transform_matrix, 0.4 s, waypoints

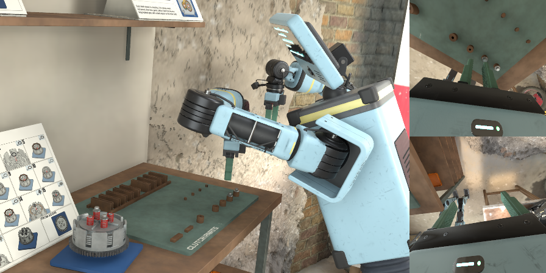R 417 -359 191, 0 0 -100, 11 -99 0, 100. L 380 103 103, 0 1 -100, 40 -92 -1, 22. Base. Camera -226 1566 602, 42 -88 -24, -89 -45 9
right matrix: 0.994 0.111 -0.002 0.417 0.111 -0.994 0.003 -0.359 -0.002 -0.004 -1.000 0.191; gripper: 0.100
left matrix: 0.916 0.401 0.000 0.380 0.401 -0.916 0.009 0.103 0.003 -0.008 -1.000 0.103; gripper: 0.022
base: 0.000 0.000 0.000

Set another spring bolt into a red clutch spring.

right matrix: 0.994 0.111 -0.002 0.417 0.111 -0.994 0.004 -0.359 -0.001 -0.004 -1.000 0.191
left matrix: 0.852 0.523 0.003 0.379 0.523 -0.852 0.003 0.075 0.005 -0.001 -1.000 0.065
